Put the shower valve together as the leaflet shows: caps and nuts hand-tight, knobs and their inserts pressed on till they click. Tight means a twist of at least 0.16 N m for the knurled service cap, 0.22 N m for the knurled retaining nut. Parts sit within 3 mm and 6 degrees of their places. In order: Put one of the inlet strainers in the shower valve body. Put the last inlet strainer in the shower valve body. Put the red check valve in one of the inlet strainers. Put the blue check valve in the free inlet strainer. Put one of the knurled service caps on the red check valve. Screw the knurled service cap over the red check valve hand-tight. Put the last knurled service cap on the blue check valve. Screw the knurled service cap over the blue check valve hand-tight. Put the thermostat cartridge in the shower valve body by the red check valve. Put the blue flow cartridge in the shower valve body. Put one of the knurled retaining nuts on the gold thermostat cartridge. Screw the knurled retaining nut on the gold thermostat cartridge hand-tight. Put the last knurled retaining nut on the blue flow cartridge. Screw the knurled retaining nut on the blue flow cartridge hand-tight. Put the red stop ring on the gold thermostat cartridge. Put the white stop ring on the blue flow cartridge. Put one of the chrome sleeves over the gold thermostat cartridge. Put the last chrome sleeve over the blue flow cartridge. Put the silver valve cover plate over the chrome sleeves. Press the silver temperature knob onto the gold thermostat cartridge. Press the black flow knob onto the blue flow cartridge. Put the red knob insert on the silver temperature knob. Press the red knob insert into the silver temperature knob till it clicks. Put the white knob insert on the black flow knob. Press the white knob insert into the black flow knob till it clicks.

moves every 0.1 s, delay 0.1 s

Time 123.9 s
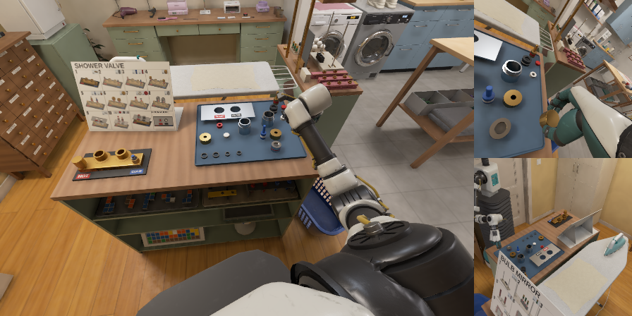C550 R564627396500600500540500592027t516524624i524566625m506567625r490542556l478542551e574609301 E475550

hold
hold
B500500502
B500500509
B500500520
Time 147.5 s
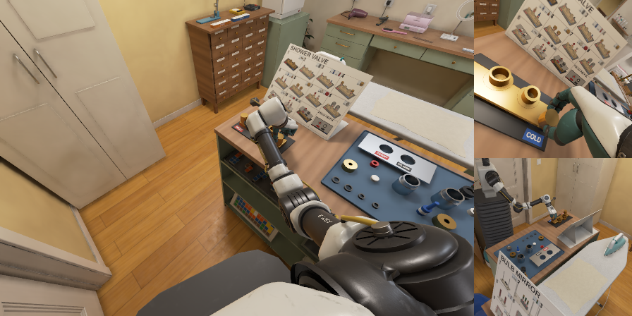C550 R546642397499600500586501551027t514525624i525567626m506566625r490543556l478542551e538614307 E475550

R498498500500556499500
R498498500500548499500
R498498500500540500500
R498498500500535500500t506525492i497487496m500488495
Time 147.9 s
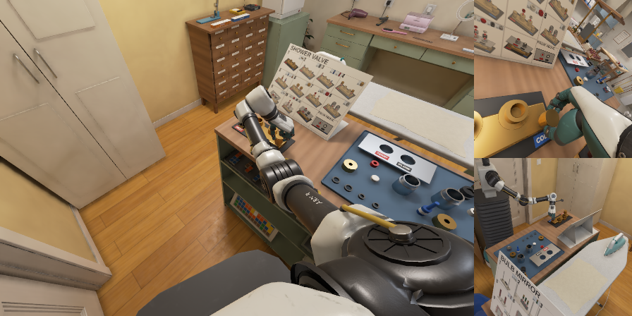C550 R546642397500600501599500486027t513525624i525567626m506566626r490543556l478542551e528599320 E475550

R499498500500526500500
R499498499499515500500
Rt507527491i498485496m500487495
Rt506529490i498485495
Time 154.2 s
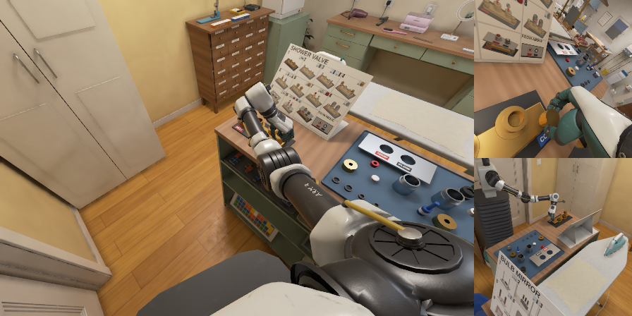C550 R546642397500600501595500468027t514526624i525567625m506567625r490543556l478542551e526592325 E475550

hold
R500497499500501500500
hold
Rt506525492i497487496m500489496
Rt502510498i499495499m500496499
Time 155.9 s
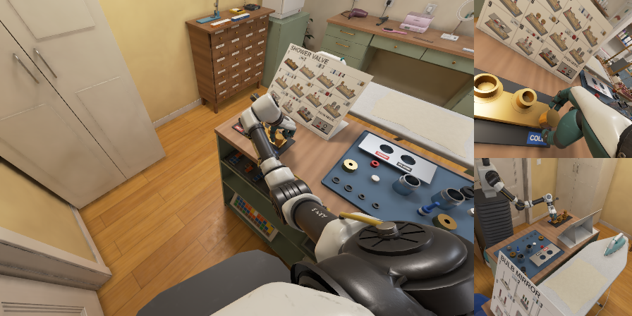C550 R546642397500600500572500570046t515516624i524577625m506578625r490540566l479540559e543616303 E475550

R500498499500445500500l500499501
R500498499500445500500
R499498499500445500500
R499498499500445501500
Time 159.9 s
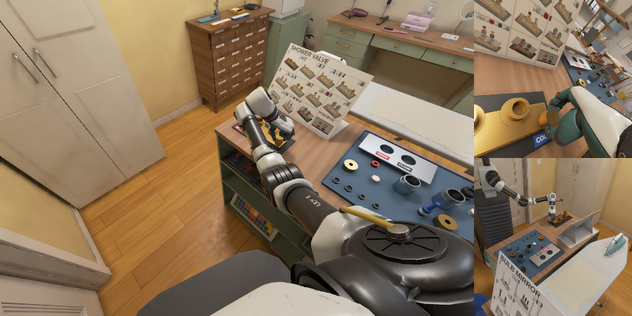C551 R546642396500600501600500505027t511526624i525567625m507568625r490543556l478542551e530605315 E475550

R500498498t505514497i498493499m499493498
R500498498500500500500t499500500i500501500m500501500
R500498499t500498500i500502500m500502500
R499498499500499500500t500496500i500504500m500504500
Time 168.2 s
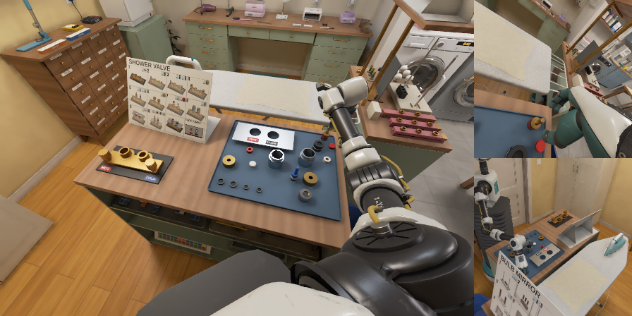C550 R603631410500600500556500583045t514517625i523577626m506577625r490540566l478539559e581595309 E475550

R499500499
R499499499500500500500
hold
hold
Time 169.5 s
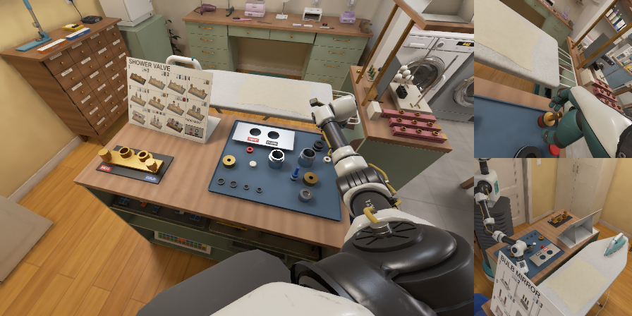C550 R602648410500600500556500583045t514516625i523577626m506577625r490540566l478539559e575600309 E475550

hold
Rt501506500i500494500m500495500
hold
Ri500494500m500495500
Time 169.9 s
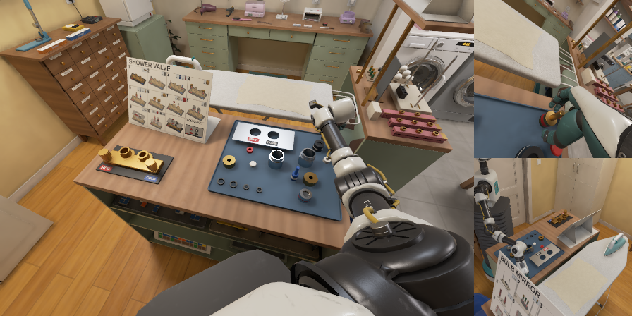C550 R601648410500600500556500583041t515519625i523574626m506575625r490540566l478539559e575600309 E475550

Rt500505500i500494500m500495500
Rt500504500i500494500m500495500
Rt500504500i500494500m500495500
Rt500505500i500494500m500495500
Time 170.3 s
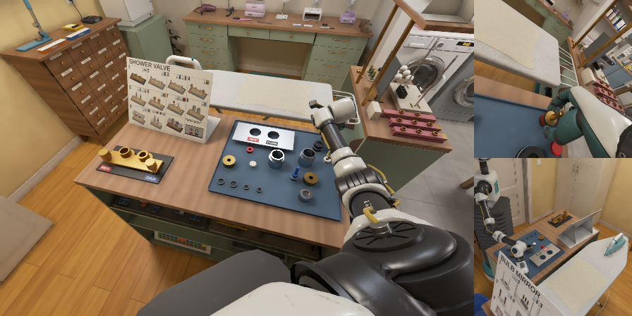C550 R602648410500600500556500583028t515525625i524567626m506568625r490540566l478539559e575600309 E475550

Rt500505500i500499500m500495500
Rt500502499i500497499m500499499
Rt500507498i499495498m500497498r500500499l500500499
Rt501512497i499492498m500495498r500500497l501500497
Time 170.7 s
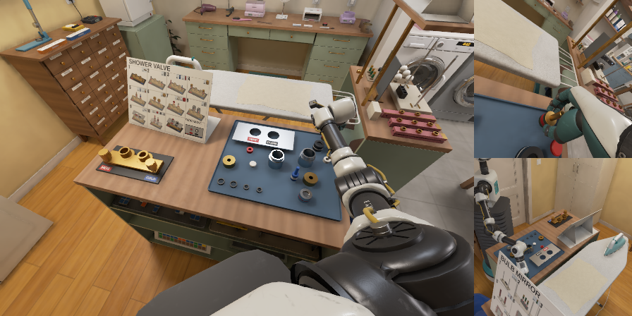C550 R602648410500600500556500583025t515526625i524565626m506566625r490540566l478539559e575600309 E475550

Rt501512497
Rr500500497
Rr500500497l501501497
R499492499m500495498
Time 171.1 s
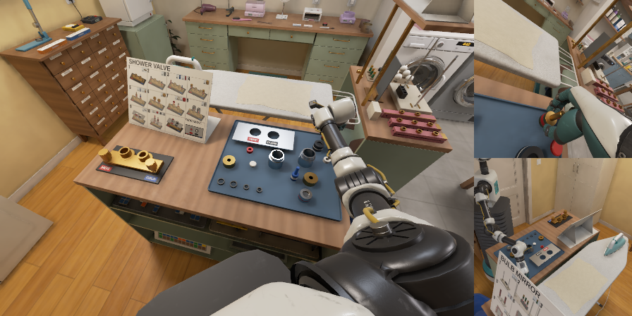C550 R601648410500600500556500583023t515527624i524565626m506566625r490540562l479539555e575600309 E475550

R499481499i499493498r500500497
R499465499t501512497r500501497l500500498
R499451498l500500498
R492447495500497500500t501514497i499492498m500494498r500501497l500500498
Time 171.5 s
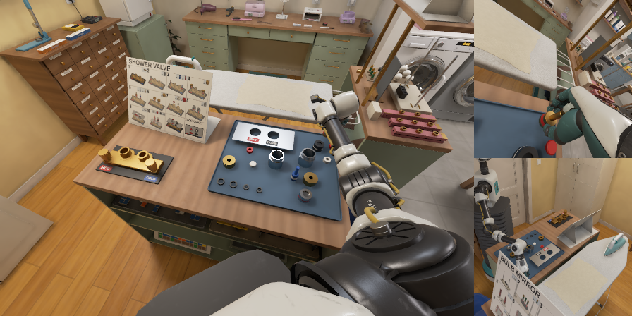C550 R601638410500600500556500583023t515527624i524564626m506566625r490541559l479540553e578598308 E475550

R478452491500493500500t501515496l500501498
R463466486500489500500r500501498
R452482482500486500500
R446494480499484500500t502514496m499493497r500501499l500501499
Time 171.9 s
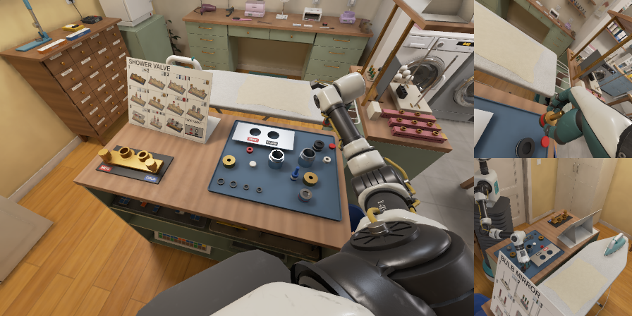C550 R589624406501600501545499589023t515527624i525564626m507566625r490542556l479541551e584597305 E475550

R444498480499483500500
R443499481500483500500
R443499480500483501500
R442500480500482501500
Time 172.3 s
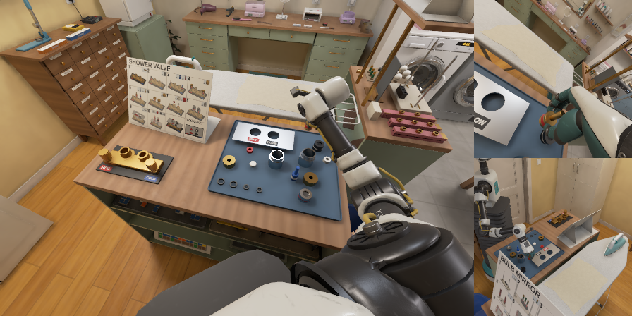C550 R568624398501600501524499597022t515527624i525564626m506565625r490542556l478542550e582603300 E475550

R443499480500482501500
R445499481499483500500
R447498482499484500500
R455498484500487500500i498491497m500494498r499501500
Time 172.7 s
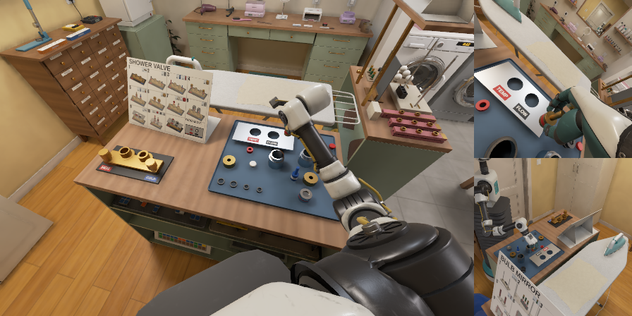C550 R546624391501600500501500600022t515527624i525564626m506565625r490542556l478542550e571612299 E475550

R466498488500490500500
R479498492500493501500
hold
R498498498
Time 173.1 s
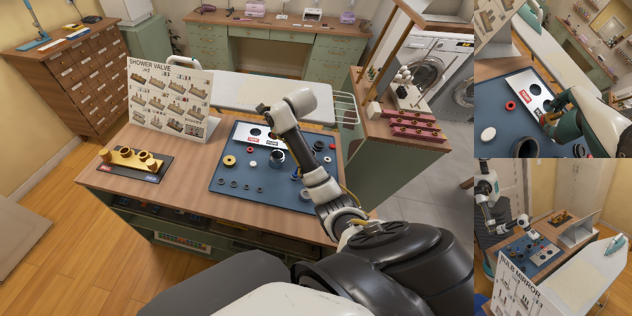C550 R537624388500600500490500600022t515527624i524564626m506565625r490543556l478542550e565615298 E475550

hold
hold
hold
B503503507
B508509519
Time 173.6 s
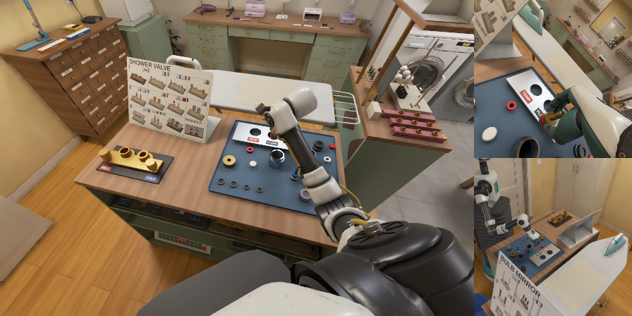C550 R537624387500600500490500600022t515527624i524564626m506565625r490543556l478542550e564615299 E475550

B513515531
B518522544
B522527555
B525532563
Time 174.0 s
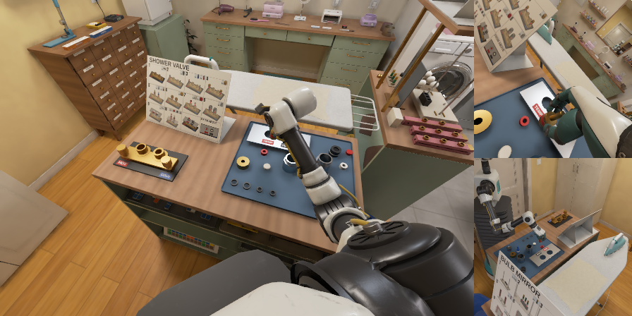C550 R536624387500600500490499600022t515527624i524564626m506565625r490543556l478542550e559615300 E475550

R498499500500500499500 B527535570
B529537574
B529537575
B529538576
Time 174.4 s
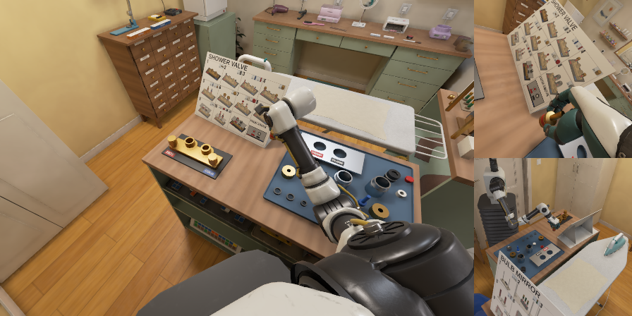C550 R537624387501600500490500600022t515527624i524564625m506565625r490543556l478542550e559616300 E475550

B528536573
B526533566
B523529559
B519524549
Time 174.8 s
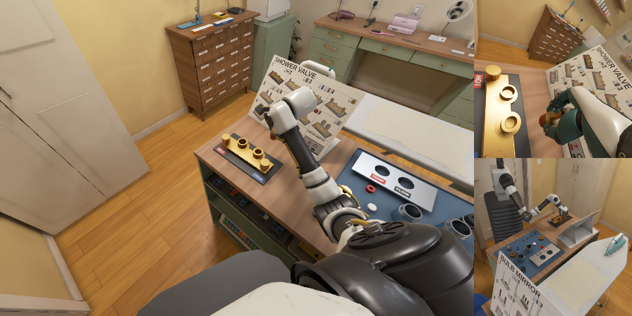C551 R537624387501600500490500600022t515527624i524564625m506565625r490543556l478542550e562615299 E475550

B515518537
R502497498 B510512525
B505505512
hold
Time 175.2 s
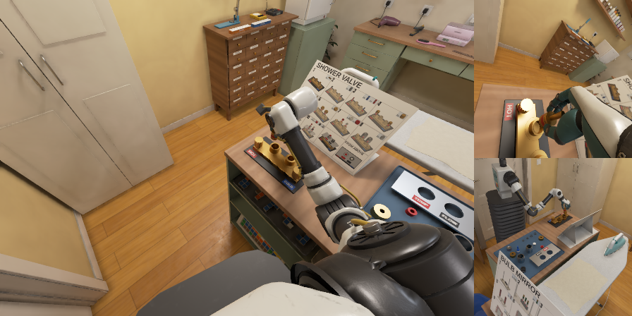C550 R538624387501600500490500600022t515527624i524564625m506565625r490543556l478542550e567615297 E475550

hold
hold
hold
hold
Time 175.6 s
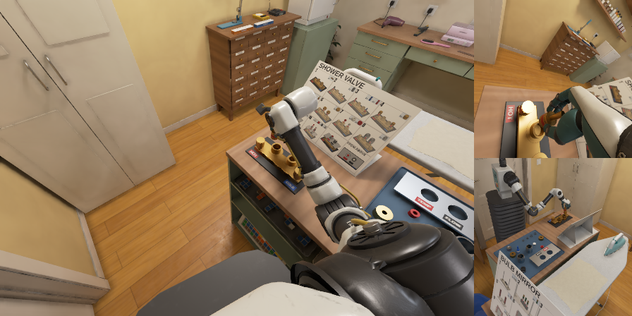C550 R537624388500600500490500600022t515527624i524564625m506565625r490543556l478542550e564615298 E475550

hold
Rt503515496
hold
hold
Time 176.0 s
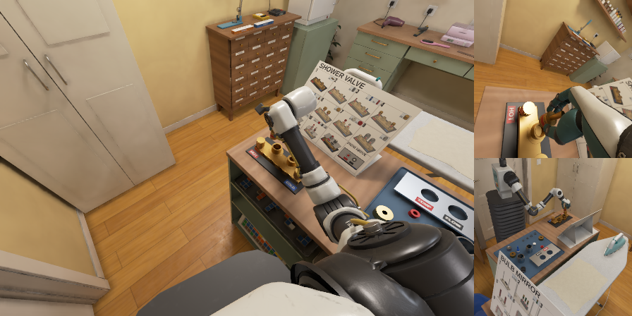C550 R537624388501600500490500600022t516527624i524564625m506565625r490543556l478542550e565615298 E475550

hold
R504504498500501500500
R509510497500503500500
R508517497
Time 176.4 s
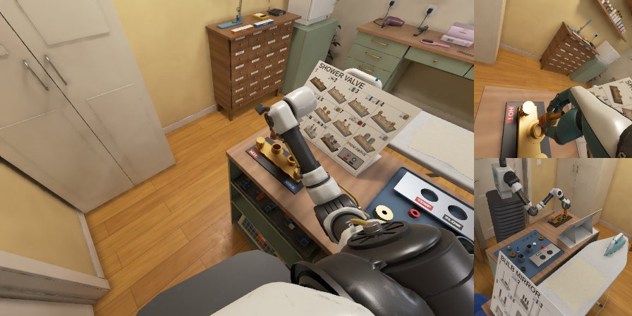C550 R538626387500600500491500600022t516527624i524564626m506565625r490543556l478542550e567615297 E475550

R504518498
R500514499
R499506499
R498502499
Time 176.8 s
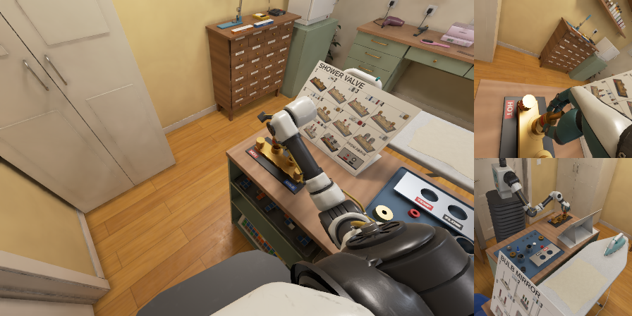C550 R540632387500600500493500600022t516527624i524564626m506565625r490543556l478542550e567617294 E475550

hold
hold
hold
R504502497500500501500
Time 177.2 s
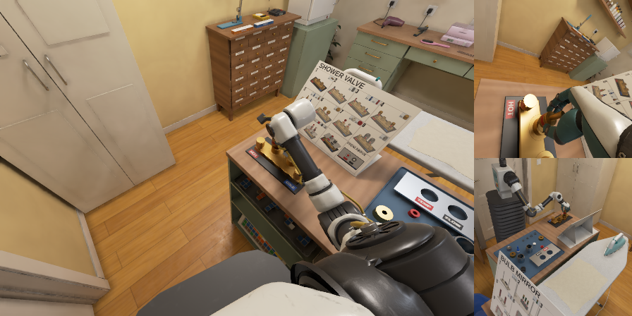C550 R540633387500600500493500600022t516527624i524564626m506565625r490543556l478542550e567617294 E475550

R507507496t501515496i498491497m501495498
R506510496
R502511498
R499513499
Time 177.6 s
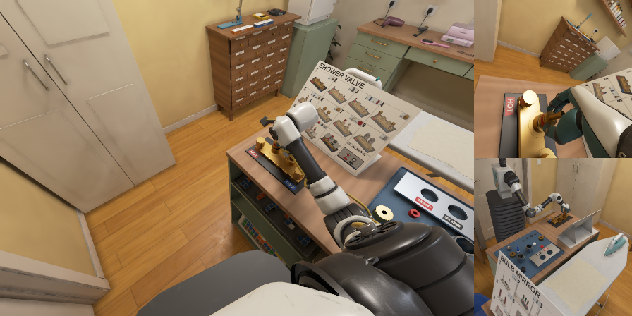C550 R542637386500600500493500600023t515527624i524564625m507565625r490543556l478542550e570617291 E475550

R499515499
R499509499
hold
hold
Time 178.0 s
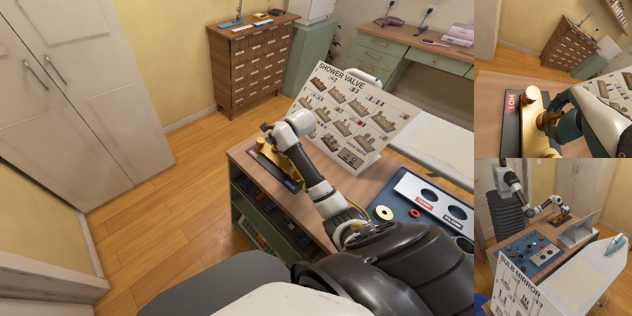C550 R542641386500600500493500600023t515527624i524564625m507566625r490543556l478542550e569618290 E475550

hold
R499499499t501507498i499496499m500497499
R499499499500499500500t500499500i500499500m500499500
Rt500498500i500502500m500502500
R499496499500500500500t500496500i500505500m500504500
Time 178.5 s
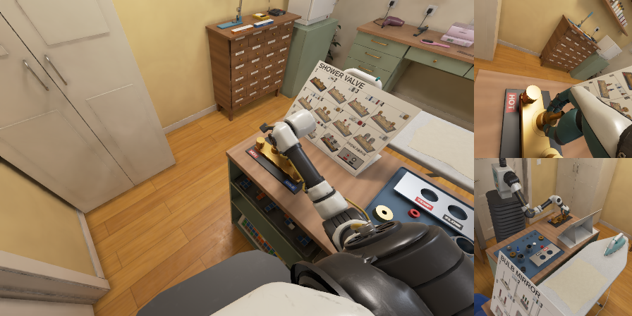C550 R542642386500600500492500600025t515525624i524564626m507566625r490543556l478542550e569618290 E475550

R499487499500501500500t500492500i500512500m500510500r500499502l500499501
R499475499t500493500m500509500r501497503l500499503
R500463499t500496500i500506500m500505500r500498506l501498506
R500457499r500499504l501499504
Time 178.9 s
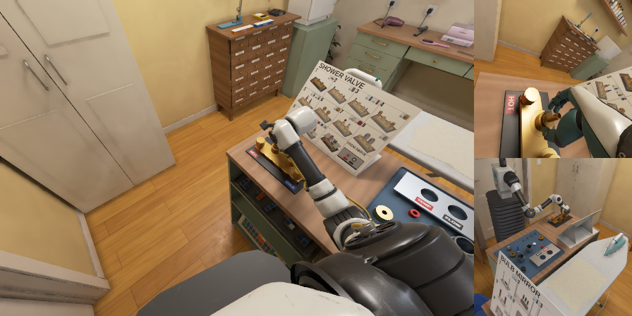C550 R542636386499600500493500600042t515518624i524575626m507576625r490541558l478541552e571616293 E475550

R499461499r500500503
R499471499r500500502l500500502
R499484499r500500502
Rr500500502
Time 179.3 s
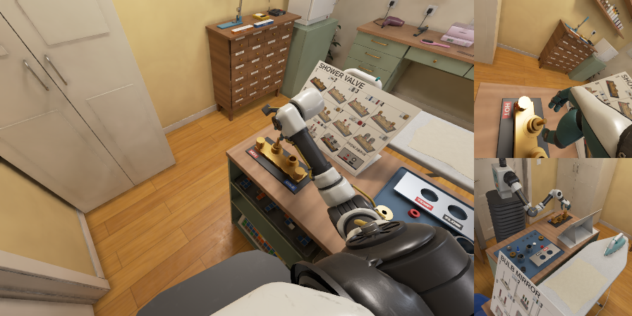C550 R542622386500600500493500600042t515518624i524575626m507575625r490540563l478540557e573612297 E475550

R499498499r500500502l500500502
Rr500500502
Rr500500502
Rl501500501 B500500498
B499499491
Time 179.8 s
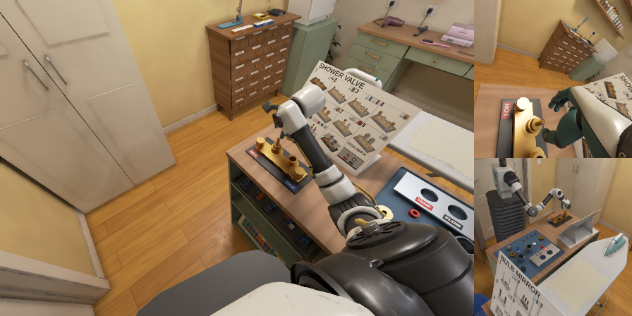C550 R542622386499600500493500600042t515518624i524575626m507575625r490540566l478540559e573612297 E475550

B497498482
B496498472
B494497462
B493496453
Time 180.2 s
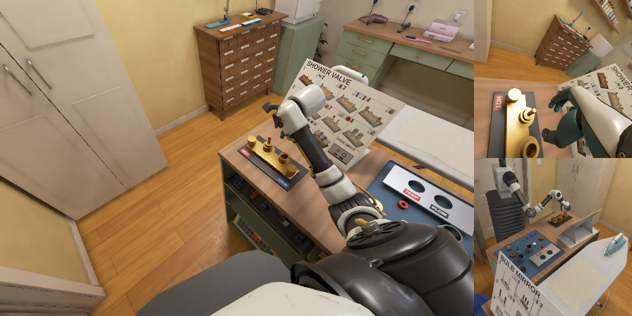C550 R542622386500600500493500600042t515518624i524575626m507575625r490540566l479539559e573612297 E475550

B492496445
B491496439
B489495432
B489494428
